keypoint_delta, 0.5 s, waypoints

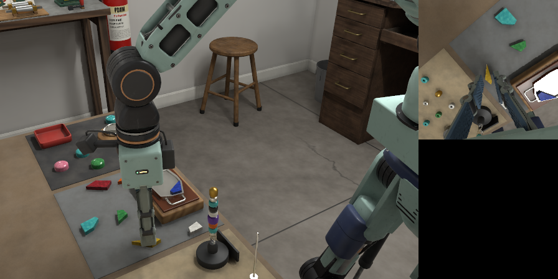R -102 507 539, 0 100 0, -19 0 98, 24. Base. Camera 548, 0 52 85, 100 -1 0

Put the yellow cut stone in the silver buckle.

R500515499499500499498500499 B500500500
